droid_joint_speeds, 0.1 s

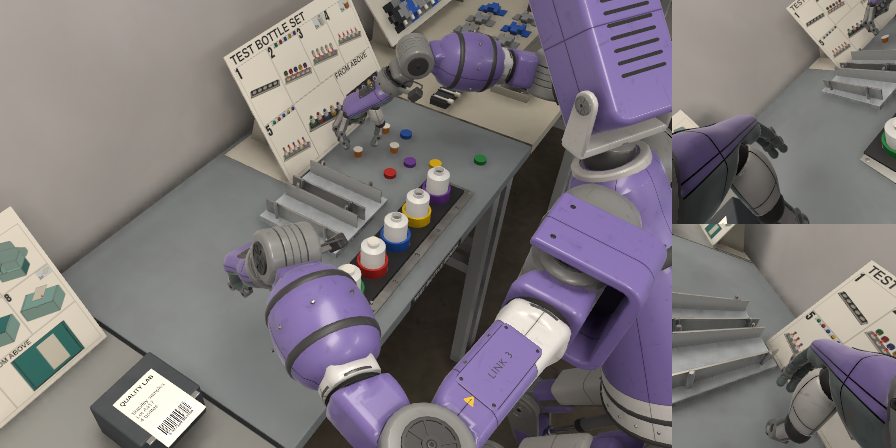R joints 97 45 -63 92 70 -64 8, 605 -151 76, 0 0 -100, 82 57 0, 42, tips 15 18 124, 24 75 126, 6 76 125, -10 40 66. L joints 124 91 -86 121 -95 62 -164, 450 346 152, 0 0 -100, -96 27 0, 80, tips 15 1 124, 24 -94 126, 6 -94 125, -10 -40 66. Torso joints 399. Base. Camera -17 792 922, 42 -58 -70, -81 -58 -1

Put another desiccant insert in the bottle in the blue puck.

[-0.10, -0.11, 0.04, -0.70, 0.21, 0.23, -0.67, 0.56, 0.000, 0.000, 0.000, 0.000, 0.000, 0.000, 0.000, 0.000, 0.000, 0.000, 0.000, 0.000, 0.00, 0.00, 0.00, 0.00, 0.00, 0.00, 0.00, 0.18, 0.000, 0.000, 0.000, 0.000, 0.000, 0.000, 0.000, 0.000, 0.000, 0.000, 0.000, 0.000, 0.000, 0.000, 0.000, 0.00]
